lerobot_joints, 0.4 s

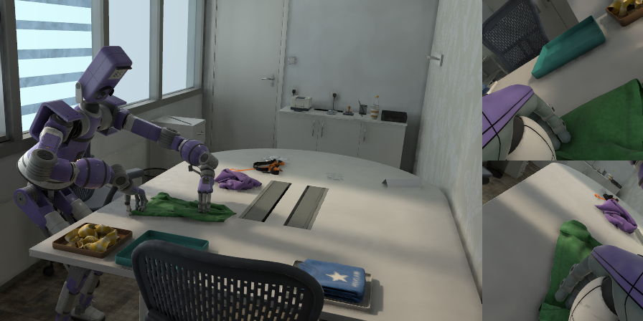R joints 93 66 -84 121 92 -42 -36, 399 -131 22, 1 6 -100, 17 98 6, 31, tips 15 25 124, 21 71 125, 4 70 126, -12 69 122. L joints 104 15 -79 46 109 -51 -56, 660 -8 32, 4 -13 -99, -31 94 -14, 28, tips 15 -26 124, 21 -68 125, 4 -68 125, -12 -69 121. Torso joints 331. Base. Camera 1371 -1860 782, -27 93 -26, 95 30 6
{"right_j1.pos": 92.8, "right_j2.pos": 66.1, "right_j3.pos": -83.9, "right_j4.pos": 120.7, "right_j5.pos": 91.7, "right_j6.pos": -42.2, "right_j7.pos": -36.4, "right_grip.pos": 32, "right_thumb_x.pos": 15.3, "right_thumb_y.pos": 24.6, "right_thumb_z.pos": 124.3, "right_index_x.pos": 21.1, "right_index_y.pos": 70.7, "right_index_z.pos": 125.4, "right_middle_x.pos": 3.8, "right_middle_y.pos": 70.1, "right_middle_z.pos": 125.6, "right_ring_x.pos": -12.3, "right_ring_y.pos": 69.1, "right_ring_z.pos": 121.8, "left_j1.pos": 104.2, "left_j2.pos": 14.7, "left_j3.pos": -79.1, "left_j4.pos": 46.5, "left_j5.pos": 109.1, "left_j6.pos": -51.0, "left_j7.pos": -56.2, "left_grip.pos": 29, "left_thumb_x.pos": 15.3, "left_thumb_y.pos": -25.5, "left_thumb_z.pos": 123.9, "left_index_x.pos": 21.0, "left_index_y.pos": -68.3, "left_index_z.pos": 125.2, "left_middle_x.pos": 4.2, "left_middle_y.pos": -68.0, "left_middle_z.pos": 125.0, "left_ring_x.pos": -12.1, "left_ring_y.pos": -69.0, "left_ring_z.pos": 121.3, "t1.pos": 330.6, "forward.pos": 0.0, "left.pos": 0.0, "turn_left.pos": 0.0}

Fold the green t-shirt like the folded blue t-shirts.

{"right_j1.pos": 92.0, "right_j2.pos": 65.5, "right_j3.pos": -84.2, "right_j4.pos": 119.9, "right_j5.pos": 91.0, "right_j6.pos": -41.4, "right_j7.pos": -36.8, "right_grip.pos": 28, "right_thumb_x.pos": 15.0, "right_thumb_y.pos": 25.5, "right_thumb_z.pos": 124.1, "right_index_x.pos": 21.1, "right_index_y.pos": 69.2, "right_index_z.pos": 125.2, "right_middle_x.pos": 3.9, "right_middle_y.pos": 68.1, "right_middle_z.pos": 125.3, "right_ring_x.pos": -12.3, "right_ring_y.pos": 67.9, "right_ring_z.pos": 121.8, "left_j1.pos": 103.5, "left_j2.pos": 14.2, "left_j3.pos": -78.8, "left_j4.pos": 45.4, "left_j5.pos": 109.0, "left_j6.pos": -50.8, "left_j7.pos": -57.2, "left_grip.pos": 29, "left_thumb_x.pos": 15.4, "left_thumb_y.pos": -25.4, "left_thumb_z.pos": 123.9, "left_index_x.pos": 20.7, "left_index_y.pos": -68.8, "left_index_z.pos": 125.2, "left_middle_x.pos": 4.1, "left_middle_y.pos": -67.6, "left_middle_z.pos": 125.1, "left_ring_x.pos": -12.1, "left_ring_y.pos": -68.9, "left_ring_z.pos": 121.3, "t1.pos": 330.6, "forward.pos": -0.2, "left.pos": 0.0, "turn_left.pos": 0.0}
